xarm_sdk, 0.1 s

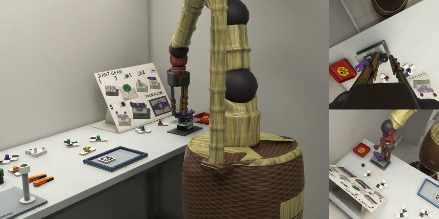R 517 -283 105, 0 1 -100, 31 95 1, 35. Camera -708 1163 599, 65 -72 -25, -74 -67 -1
arm.set_servo_cartesian([516.7, -283.0, 105.3, 179.6, 0.1, 161.8])
arm.set_gripper_position(223)

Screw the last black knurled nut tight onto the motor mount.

arm.set_servo_cartesian([523.0, -289.7, 124.1, 179.7, 0.2, 167.9])
arm.set_gripper_position(268)
